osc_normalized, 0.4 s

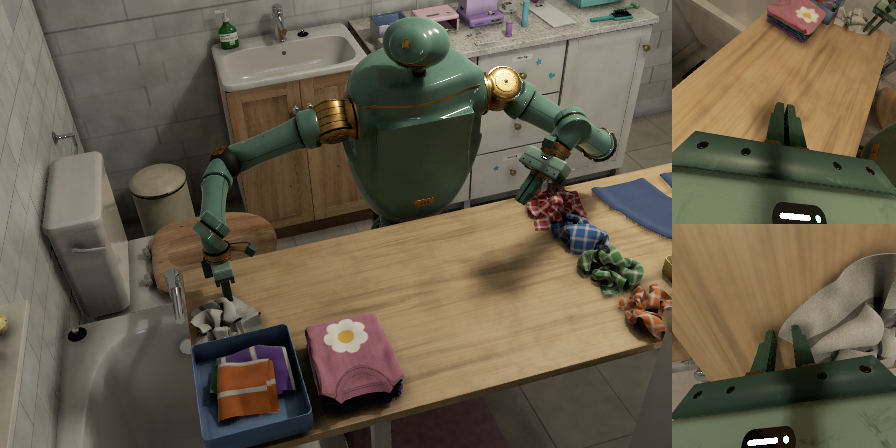R 337 -609 15, 4 1 -100, 100 5 4, 22. L 475 129 227, 29 -71 -65, -93 -38 0, 3. Base. Camera 1690 -587 1243, -77 16 -62, 26 96 -7

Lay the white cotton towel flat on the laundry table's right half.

[0.002, -0.002, 0.000, 0.002, 0.004, -0.001, 0.70, 0.000, 0.000, 0.000, 0.000, 0.000, 0.000, 0.88, 0.000, 0.000, 0.000]
